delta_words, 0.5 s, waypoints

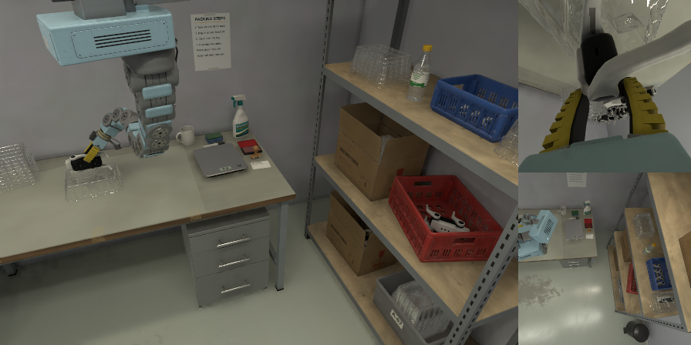R -830 890 1457, -67 71 -24, 34 0 -94, 51. Base. Camera 1043, 0 56 83, 100 0 0

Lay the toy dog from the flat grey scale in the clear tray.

R right 1 down 24 near 1 close 10 B500500500
